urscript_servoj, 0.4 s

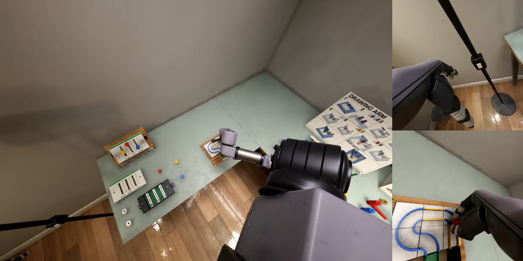R joints -32 26 108 -8 -70 75, 237 -468 42, -16 6 -98, 49 -86 -14, 13, tips 15 33 124, 22 60 125, 5 61 125, -12 43 56, -28 40 51. L joints 23 23 87 24 -73 -1, 593 424 213, 0 0 -100, -100 0 0, 96, tips 15 12 123, 26 -105 124, 5 -106 125, -16 -106 122, -40 -102 103. Torso joints 647. Base. Camera 193 -55 882, 24 -40 -88, -86 -52 0
servoj([-0.5626, 0.4546, 1.8780, -0.1427, -1.2253, 1.3149]) # right
rq_move(221) # right
set_thumb([0.015, 0.033, 0.124]) # right
set_index([0.022, 0.060, 0.125]) # right
set_middle([0.005, 0.061, 0.125]) # right
set_ring([-0.012, 0.043, 0.056]) # right
set_little([-0.028, 0.040, 0.051]) # right
servoj([0.3953, 0.4066, 1.5200, 0.4129, -1.2741, -0.0208]) # left
rq_move(0) # left
set_thumb([0.015, 0.012, 0.123]) # left
set_index([0.026, -0.105, 0.124]) # left
set_middle([0.005, -0.106, 0.125]) # left
set_ring([-0.016, -0.106, 0.122]) # left
set_little([-0.040, -0.102, 0.103]) # left
set_torso([0.647])
set_base([0.000, 0.000, 0.0000])

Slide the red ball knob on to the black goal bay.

servoj([-0.6414, 0.4431, 1.9232, -0.1715, -1.1968, 1.3548]) # right
rq_move(255) # right
set_thumb([0.016, 0.045, 0.120]) # right
set_index([0.021, 0.053, 0.123]) # right
set_middle([0.005, 0.055, 0.122]) # right
set_ring([-0.012, 0.043, 0.055]) # right
set_little([-0.027, 0.040, 0.051]) # right
servoj([0.3949, 0.4065, 1.5205, 0.4119, -1.2737, -0.0207]) # left
